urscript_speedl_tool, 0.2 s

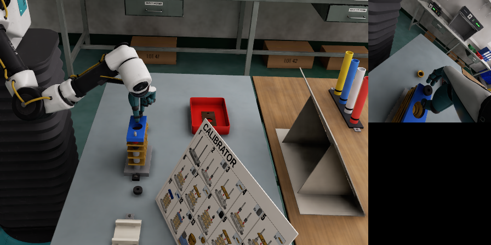R -127 715 1039, 0 100 1, 4 -1 100, 42, tips 15 18 124, 23 75 125, 6 75 125, -10 40 66, -21 39 60. Base. Camera 1683, 2 58 81, 100 -3 0

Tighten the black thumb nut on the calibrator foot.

speedl(in_tool([0.003, 0.004, -0.007, 0.00, 0.00, 0.00]), a=5)
rq_move(168)
set_thumb([0.000, 0.024, 0.000])
set_index([-0.001, -0.023, 0.000])
set_middle([0.000, -0.025, 0.000])
set_ring([0.000, 0.000, 0.000])
set_little([0.000, 0.000, 0.000])
set_base([0.000, 0.000, 0.00])
